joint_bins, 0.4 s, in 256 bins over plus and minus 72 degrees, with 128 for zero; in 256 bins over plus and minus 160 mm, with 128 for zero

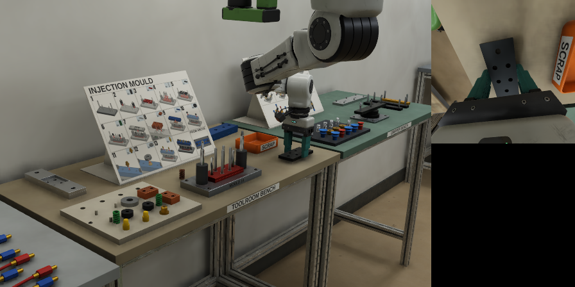R joints 20 67 88 51 -71 -78 17, 707 -467 21, 0 0 -100, 100 1 0, 56. Torso joints 529. Base. Camera -195 997 570, 62 -72 -30, -75 -66 2

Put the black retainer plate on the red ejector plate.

107 132 136 169 127 119 108 123 128 128 128 128
